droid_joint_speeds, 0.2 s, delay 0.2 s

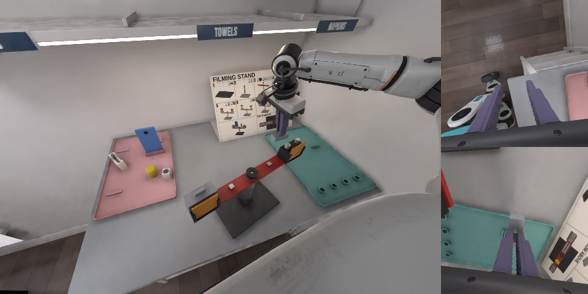R joints 109 65 -107 101 -96 98 -53, 447 -432 1005, -1 -28 -96, 100 -5 1, 7. L joints 96 84 -74 132 -74 106 -51, 300 340 1056, 0 0 -100, 98 -19 0, 45. Torso joints 391. Base. Head -25 45. Camera 144 -34 1362, 64 -30 -71, -42 -91 0

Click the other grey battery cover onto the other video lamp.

[0.30, -0.17, 0.02, 0.23, 0.30, 0.21, 0.20, 1.00, 0.01, 0.00, 0.01, 0.00, 0.01, 0.01, 0.00, 0.64, -0.004, 0.000, 0.000, 0.00, 0.00, 0.00]
